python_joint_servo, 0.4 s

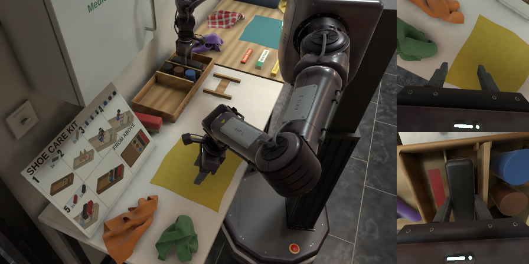R joints 69 55 -103 72 -58 -3 126, 481 -394 813, 0 0 -100, 31 95 0, 43. L joints 76 75 -115 130 -45 -43 -45, 353 263 894, 34 4 -94, 10 -99 0, 59. Torso joints 821. Base. Camera 280 893 1781, 8 -67 -74, -99 -12 0
right.servo_j([1.209, 0.954, -1.795, 1.256, -1.012, -0.046, 2.200])
right.gripper.move(0.043)
left.servo_j([1.320, 1.305, -2.010, 2.270, -0.781, -0.748, -0.777])
left.gripper.move(0.059)
torso.move(0.821)
base.move(0.000, 0.000, 0.000)

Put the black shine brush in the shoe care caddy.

right.servo_j([1.208, 0.955, -1.795, 1.255, -1.012, -0.044, 2.197])
right.gripper.move(0.058)
